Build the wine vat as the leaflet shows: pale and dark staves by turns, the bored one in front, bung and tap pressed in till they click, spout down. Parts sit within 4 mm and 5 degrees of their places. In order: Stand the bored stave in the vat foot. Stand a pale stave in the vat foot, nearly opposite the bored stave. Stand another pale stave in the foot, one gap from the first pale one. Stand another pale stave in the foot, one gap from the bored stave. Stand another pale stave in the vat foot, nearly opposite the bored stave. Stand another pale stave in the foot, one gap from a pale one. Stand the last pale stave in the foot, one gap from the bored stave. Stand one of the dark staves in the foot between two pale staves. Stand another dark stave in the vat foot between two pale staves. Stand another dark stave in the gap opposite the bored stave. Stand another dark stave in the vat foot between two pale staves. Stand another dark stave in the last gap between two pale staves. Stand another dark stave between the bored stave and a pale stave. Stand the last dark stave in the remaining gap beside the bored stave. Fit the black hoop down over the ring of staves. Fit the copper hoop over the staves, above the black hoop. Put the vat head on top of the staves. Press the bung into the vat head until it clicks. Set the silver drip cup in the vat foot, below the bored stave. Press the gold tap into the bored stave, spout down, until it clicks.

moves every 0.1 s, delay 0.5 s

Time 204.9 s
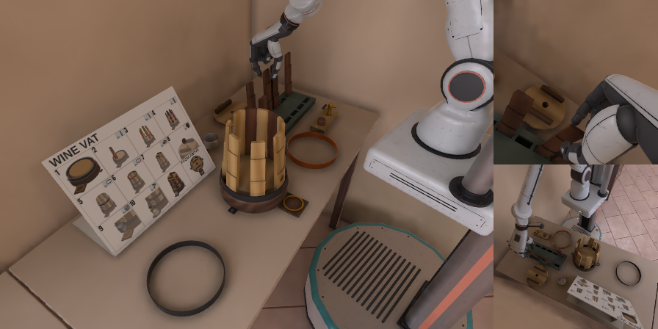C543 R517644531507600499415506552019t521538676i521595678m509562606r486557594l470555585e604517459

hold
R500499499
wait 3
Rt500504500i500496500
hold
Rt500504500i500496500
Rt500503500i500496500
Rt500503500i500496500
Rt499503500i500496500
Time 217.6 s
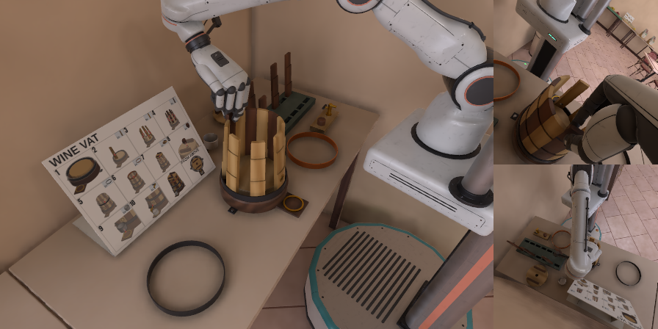C543 R492630444499600496581498441000t521552676i523578678m509564589r485561579l469559572e561547441

R502503500
R502502500
R502499500
hold
R501499500
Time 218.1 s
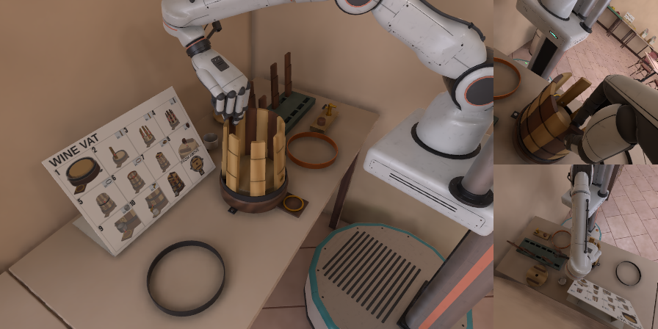C543 R492633444499600496581499441000t521552676i523578678m509564589r485561579l469559572e561547441

hold
hold
hold
Rt501508498i501492498
Rt500501500i500499500
Rt500499500i500501500
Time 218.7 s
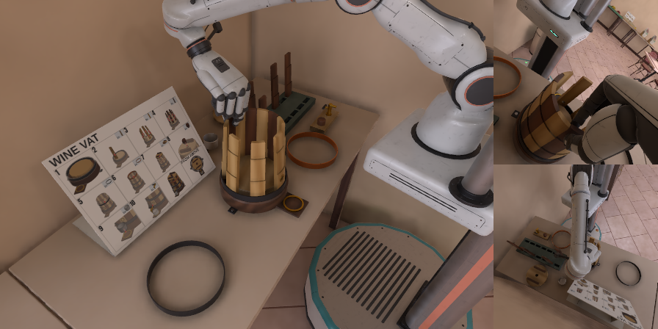C543 R492634444498600496581499441000t521552676i523578678m509564589r485561579l469559572e561547441

Rt500499500i500501500
Rt501498499i500502499
Rt501498500i500503500
Rt500491500i498511499m500500503r500498503l500499502
R502499500m500498510r500497509l501497508
Rt500495500i499508500m500499507r500499507l501498505
Rm500497507r500499504l502497505
R501497500t500497501i500504501m500498506r500500503l501498504
R501495500r500501504
R502491500r500500503
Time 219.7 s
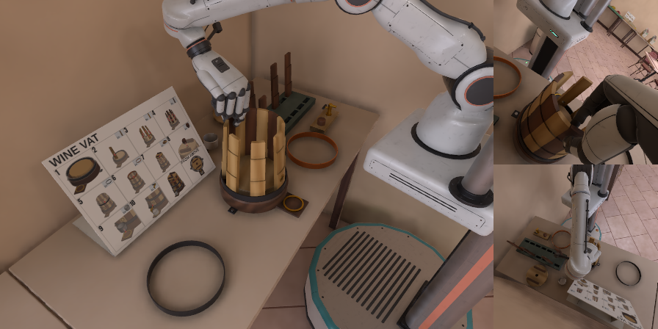C543 R492634444498600496581499441006t522547676i523584678m509564590r485560580l469559573e561547441

R502487499t500499500m499501502r500500503l500500502
R501484499m499501502l500501502
R501484500r500499502
R502484501m500501502r500499502
R502486501
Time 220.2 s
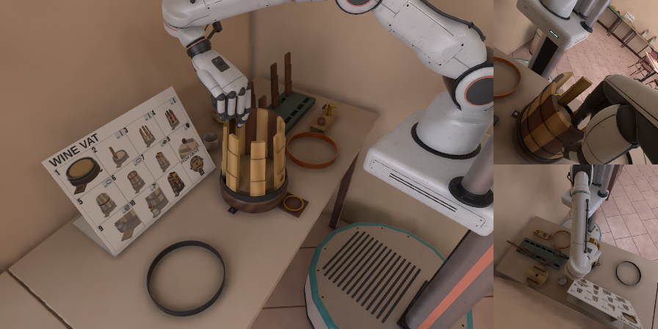C543 R492633444498600496581499441017t521539677i522595678m510560602r486558590l470555582e561547441

R502489500
R502491500
R502494500
hold
R502499500
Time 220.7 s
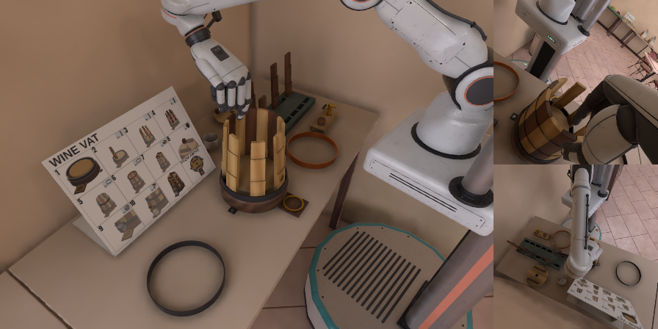C543 R492625444498600496581499441019t521538677i522596678m509561604r486557593l470555584e562545441

hold
hold
R502498501500502500500
R502498502501505500500
R503498504501508500500
R504498504500510500500t500499500
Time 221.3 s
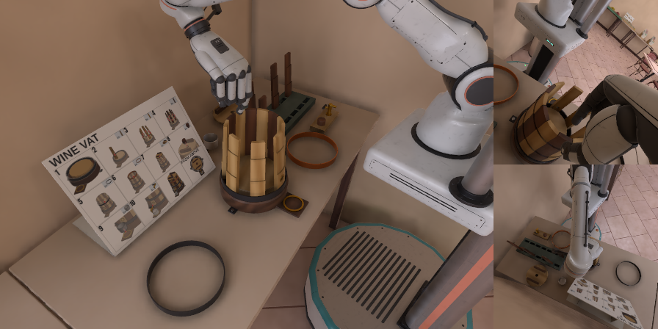C543 R493622444498600496581499441019t521538677i522596678m509561605r486557594l470555584e563544441

R505497505500513500500
R505496506500515501500
R505496507500515501500
R505496506500515500500i500501500
R505496506501516500500
R505496506501516501500
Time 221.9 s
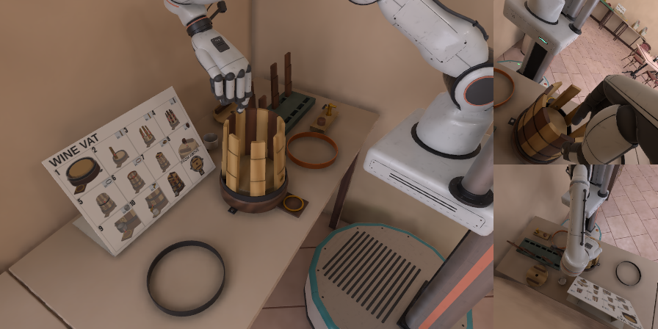C543 R493621446498600497574499433019t521538677i522596678m509561605r486557594l470555584e564542442

R505496507500516501500
R504496507500515501500t500499500
R504497506500515500500
R505497505500515500500
R505496506501516501500
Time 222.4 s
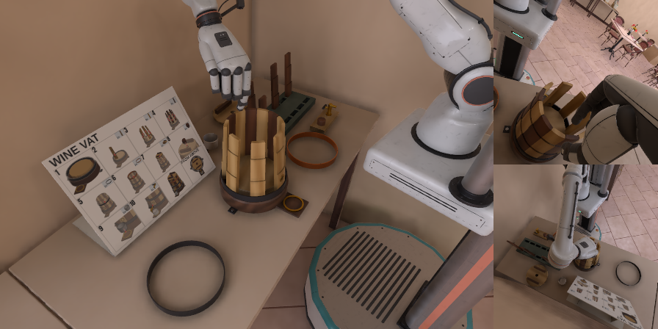C543 R495620448498600499551500414021t521537677i522596678m509562605r486557594l470555584e570536446

R505495508501516501500
R505496508500516501500
R505497507500515500500
R506498507501515500500
R506497507501515501500
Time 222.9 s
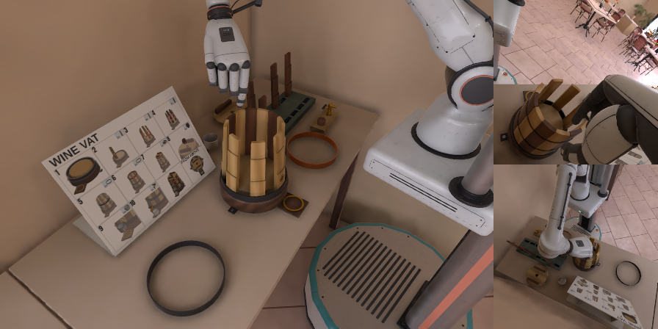C543 R496619451498600500524501403021t521536677i522597678m509562605r486557594l470555584e577530448

R506497508500516501500
R505497508500516500500
R505498508501516500500
R505497508501515501500
R506497508501515501500t501499500
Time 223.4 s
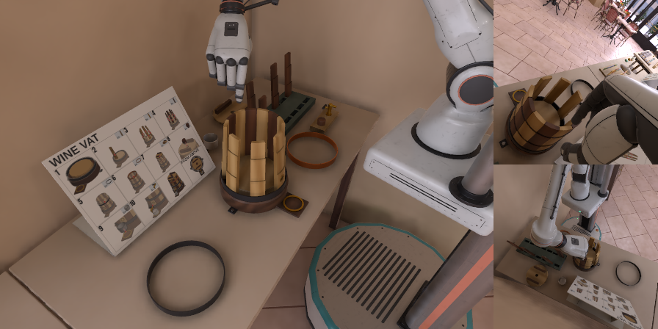C543 R498618455498600502493502400021t521536677i522597678m509562605r486557594l470555584e585524448

R506497508501515500500
R506498508500516500500i499501500
R507498508500516501500
R507498508501515501500
R507498508501515500500
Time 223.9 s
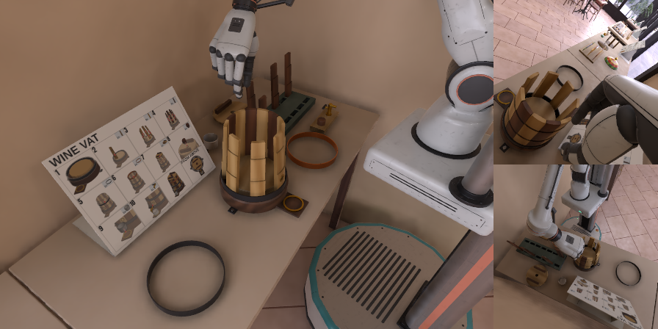C543 R500617459499600503464503407021t521536677i522597678m509562605r486557594l470555584e593518448

R507498508501516500500
R506498508501516500500
R506498509501515500500
R506498510501515500500
R506497510501516501500
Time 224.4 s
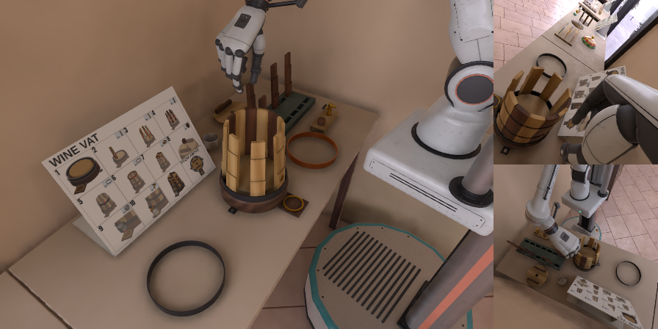C543 R502617464500600504438503422023t521535677i521597678m509562605r486557594l470555584e601514446

R506498509501516501500
R506498508501515500500
R506498508501515500500
R505499506501512500500
R504499504501508500500
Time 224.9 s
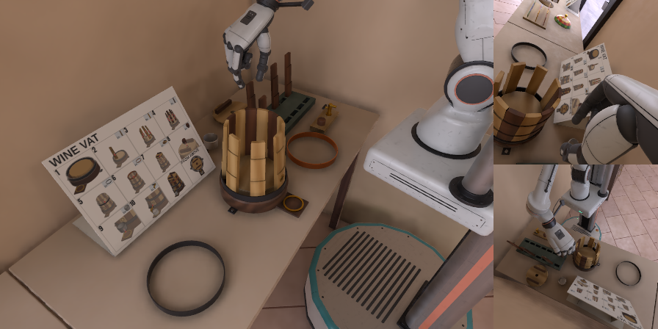C543 R504616469502600504417504444023t521535677i521597678m509562605r486557594l470555584e608510443

R502499502500504500500
hold
hold
R502499500501500500500
hold
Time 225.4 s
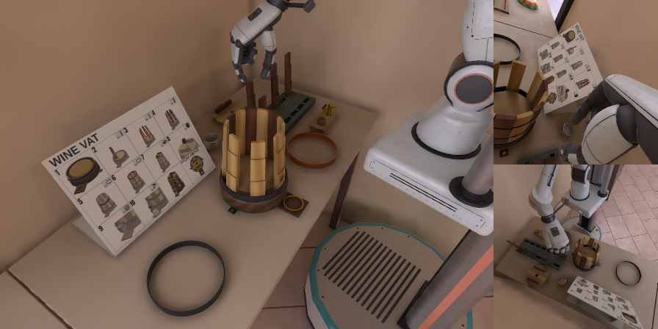C543 R506616474503600503405504469023t521535677i521597678m509562605r486557594l470555584e614508439

R501499499500500501500
R499499499500500502500
R497498498500500503500
R494497497500500504500
R492496497501500505500
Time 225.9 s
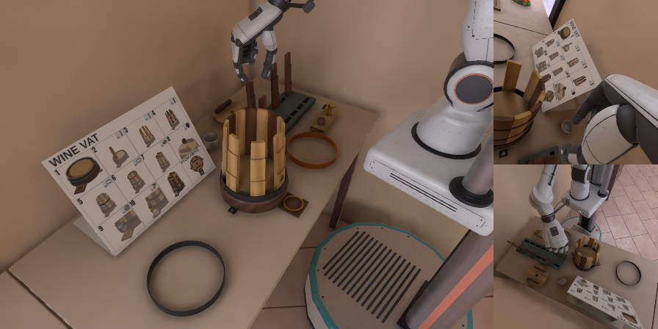C543 R506616474504600504404504473023t521535677i521597678m509562605r486557594l470555584e615508439

R491496497501500507500
R490495497501501508500
R490494498502502509500
R489494499503503509500
R490494501503504509500
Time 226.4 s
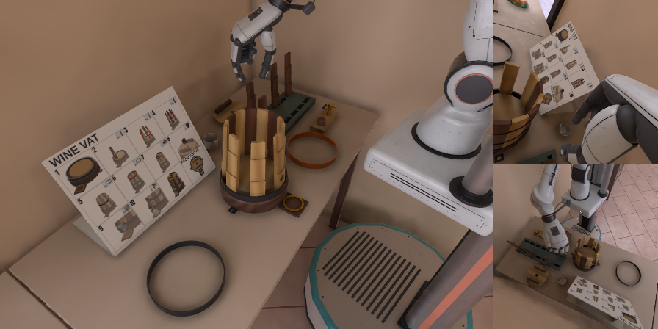C543 R504615473499600504404500473023t521535677i521597678m509562605r486557594l470555584e615508438

R491494503504504509500
R494496505505505509500
R497497507505507508500
R500498510506508506500
R504500513506509505500
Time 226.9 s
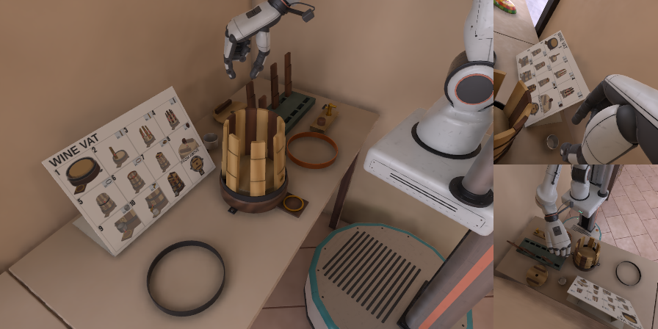C543 R497613472486599508404488475023t522535677i521597678m509562605r486557594l470555584e617507437

R507502515506510503500
R509503517505512501500
R510502519504513500500
R511502520502514499500
R511501519500515498500
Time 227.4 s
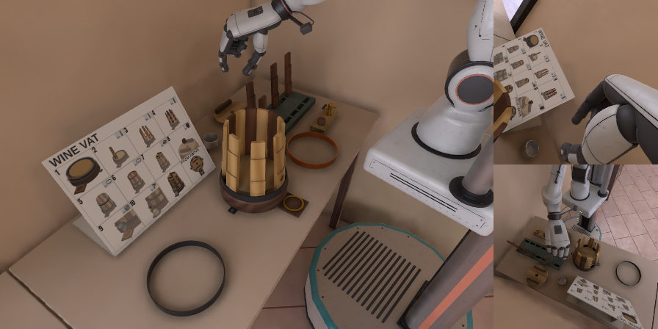C543 R493611476473595519404476484023t522535677i521597678m509562605r486557594l470555584e621506434

R510501518499515498500
R510501515497514498500
R511503513496513497500
R511504508495512496500
R512505504493511495500
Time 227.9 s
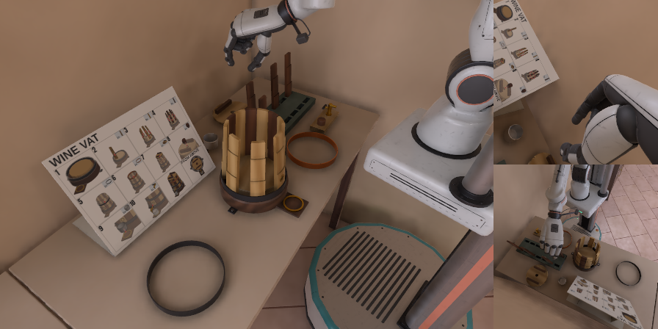C543 R497613487477592531403475505023t522535677i521597678m509562605r486557594l470555584e623506432

R512506500492509495500
R511506497492508496500
R510507495492507496500
R509506492493506496500
R508506491493505497500
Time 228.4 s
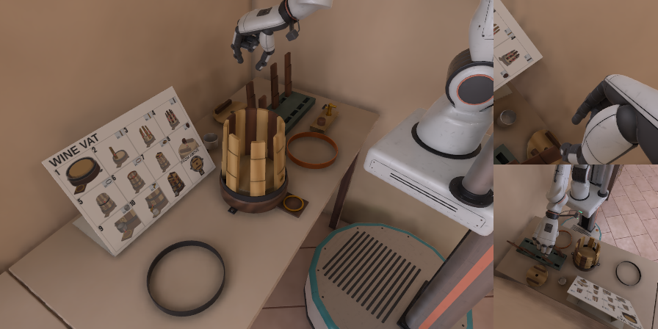C543 R503615494489595529407480531023t522535677i521597678m509562605r486557594l470555584e622506433

R507505490492504497500
R506504490493503497500
R504502491494502498500
R503501492495502499500
R503501494496501499500
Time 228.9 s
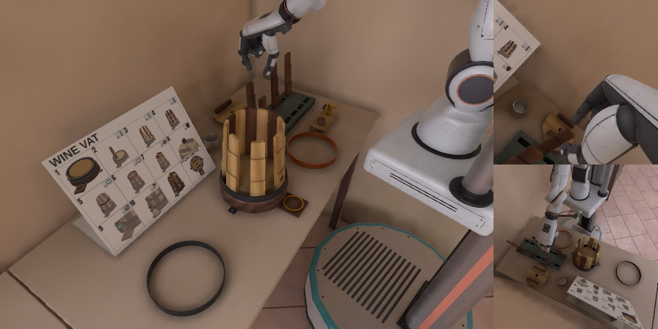C543 R509620492501599515412494547023t522535677i521597678m509562605r486557594l470555584e622506433

R502501495497500499500
hold
hold
R502500500499501500500
R502502499
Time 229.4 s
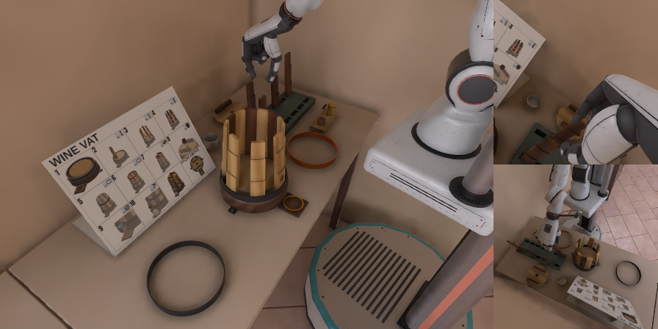C543 R511622486505600503415503552023t522535677i521597678m509562605r486557594l470555584e621506433

R501506499t500501500i500499500
R501512499
R501517499
R501522499t500501500
R502525500i500499500
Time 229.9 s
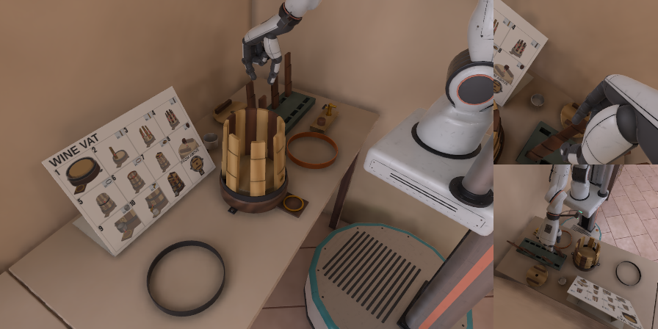C543 R512623485506600500415505552023t522535677i521597678m509562605r486557594l470555584e621506433

R503526499
R503522499t500501500
R503517500
R503513500
R502510500
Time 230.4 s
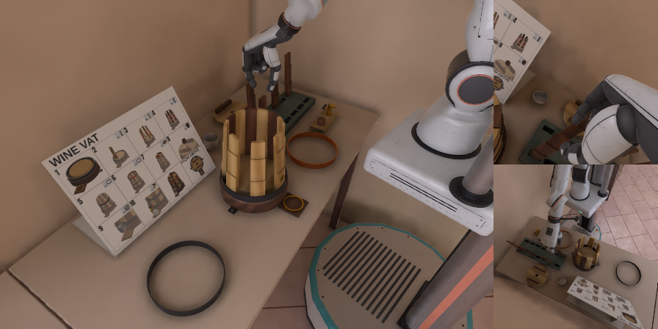C543 R512630484506600499415506552021t522536677i522597679m509562605r486557594l470555584e617507435

R501507500
hold
hold
hold
hold
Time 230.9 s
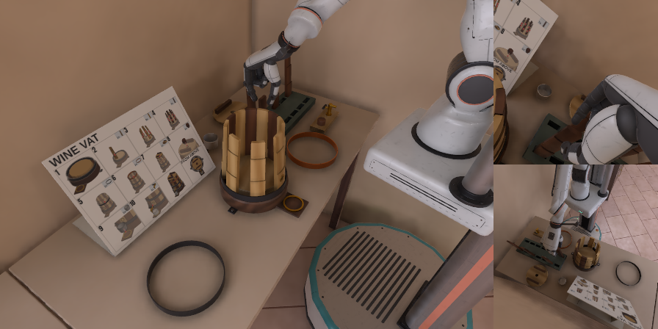C543 R513642484506600499415506552020t522537677i522596679m509562605r486557594l470555584e611509438

hold
hold
hold
R501500500
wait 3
Rt500505500i500493500
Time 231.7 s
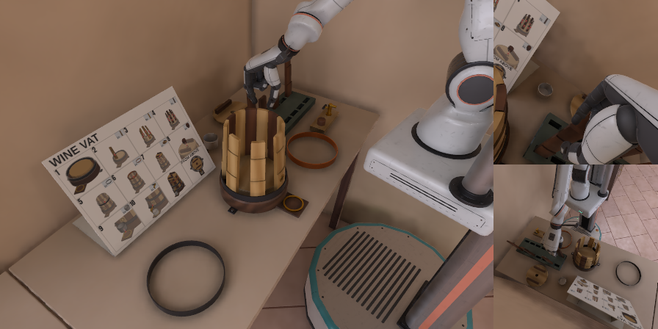C543 R512644484506600499415506552020t522538677i522596679m509562605r486557594l470555584e610509439

hold
Rt499505500i500493500
Rt499505500i500492500
Ri501493500
Rt500505500i501492500
Rt500505500i501492500
Rt500505500i501493500
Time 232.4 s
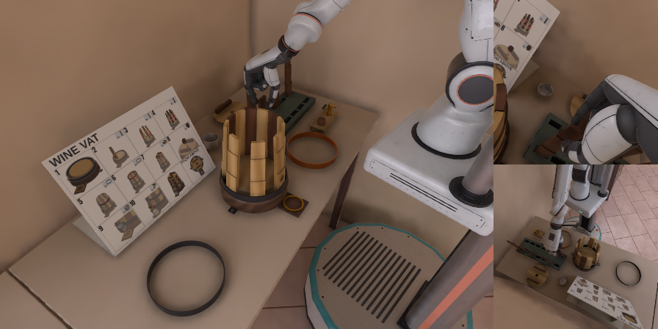C543 R512644484506600499415506552014t522541677i522591679m509562605r486557594l470555584e610509439

Rt500505500i501493499
R501499500t501504499i501494498r500500499
Rt501510497i502489496m500500497r500500497l500500498
Rt501515495i502484494m500499495r500500496l501501496
Rt501516495i502484494r500500496
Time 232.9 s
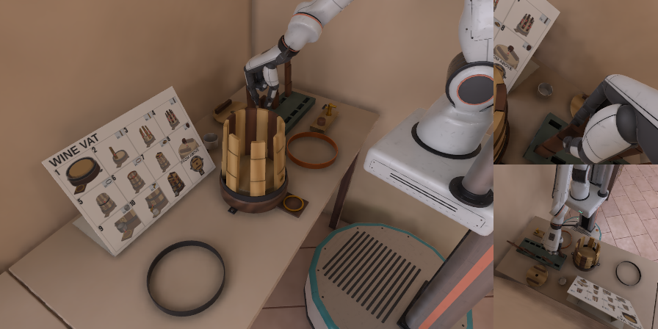C543 R512644484506600499415506552002t521548677i523580679m509562605r486557594l470555584e610509439

Rt502517495i503483494m500500495r500500496l501501496
Rm500500495r500500496l501501497
Rt502516495r500501496l500501497
Rm500500496r500501496l500501497
R501496500m500500496r500501496l500501497
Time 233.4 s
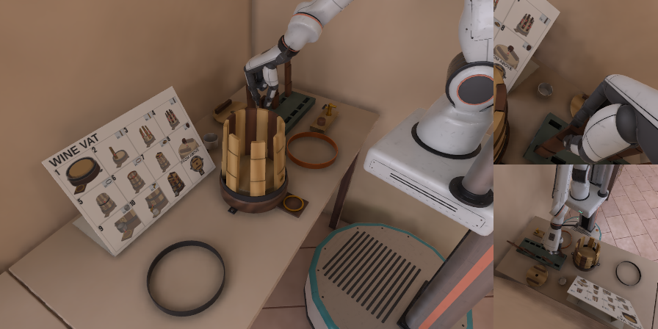C543 R512644484506600499415506552000t521550677i523577679m509561602r486557591l470556582e610509439

R500492500
R500487501m500501496r500501496l500501497
R500484501
R497480499500501500500
R491476495500503500500t502516495m500502498r499502499
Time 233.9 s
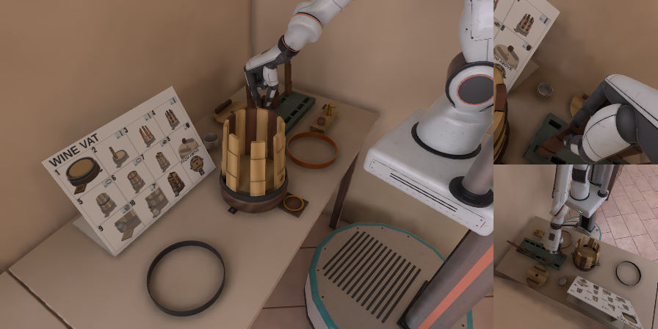C543 R512644484506600499415506553000t521550677i524577679m509561596r486558585l470558577e610509439

R484476489500505501500
R478480484501507501500
R475485480501509501500
R475487480501512501500
R478489482501514501500
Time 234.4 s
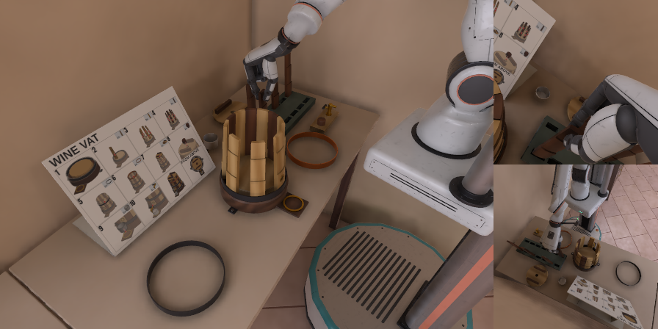C543 R511637484506600499415505553000t521550677i524577679m509562590r486559580l469559573e613508437

R482492486501514501500
R485494489500515501500
R488495490500515500500
R489497490500515500500
R490498491500515500500
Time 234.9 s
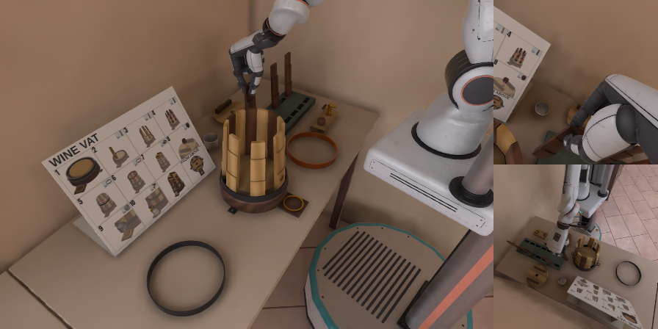C543 R499627476504600500425503566000t521550677i524577679m509564589r485560580l469559573e611508434

R489499491500515500500t504516495i502483494r500501499l500500499
R489499492500515499500
R489499492500515499500
R489498491500515500500
R490498489500515500500
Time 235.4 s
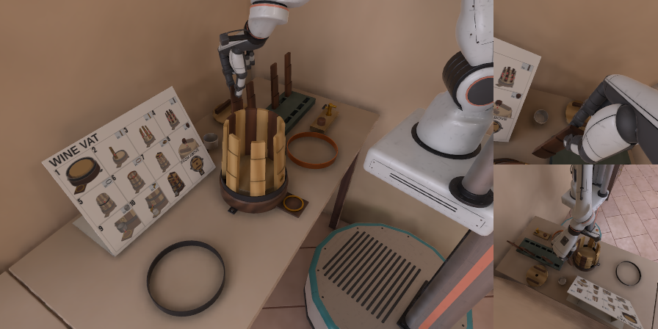C543 R491624470503600499447502584000t521550677i524577679m509564589r485560580l469559573e603511431

R490498488500515500500
R491498488500514500500
R492498488500515499500
R493498488500515499500
R493500487500515500500
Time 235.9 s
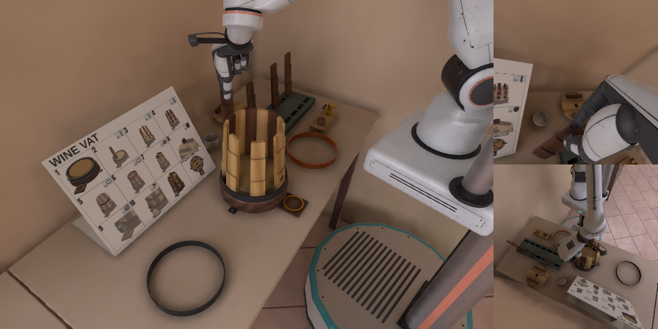C543 R484624466503600499474502596000t522550677i524577679m509564589r486561579l469559572e592516429

R494499487500515500500
R495499486499515500500
R496499486499515500500
R496500486500515500500
R496500486500515500500
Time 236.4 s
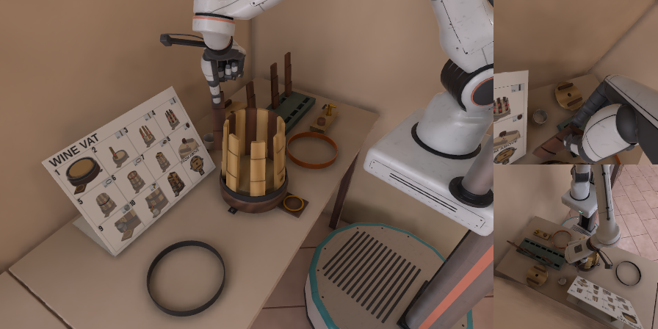C543 R479623459503600498502502600000t522550677i524577679m509564589r486561579l469559572e581523426

R496500485499515500500
R497499485499515500500
R498499486499515499500
R499499485499515499500
R500500485500515500500
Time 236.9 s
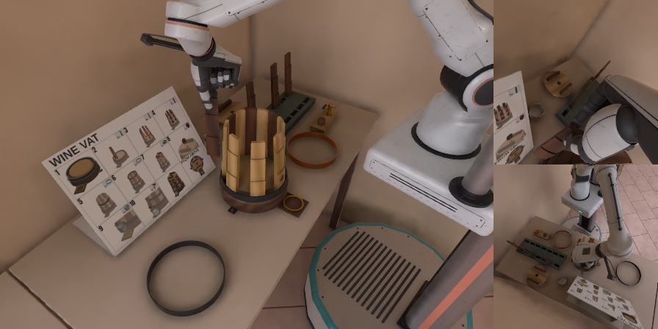C543 R476623452501600498531502595000t522550677i524577679m509564589r486561579l469559572e571532423

R501500484500515500500
R502500484499515500500
R503500484499515500500
R506501484500515500500
R508501484500515500500
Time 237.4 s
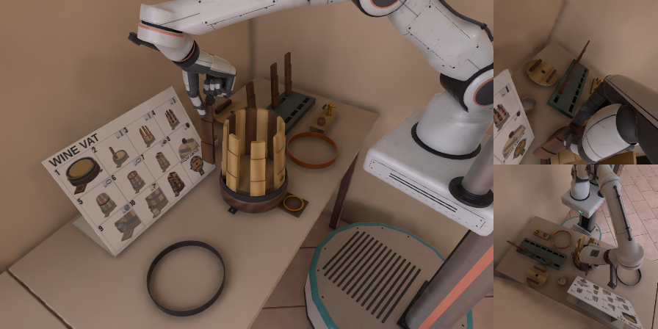C543 R474624444501600497557502582000t522550677i524577679m509564589r486561579l469559572e562543421

R508499485499515499500
R510499487499514499500
R512500491500512499500
R515500493500511499500
R515500496500509499500
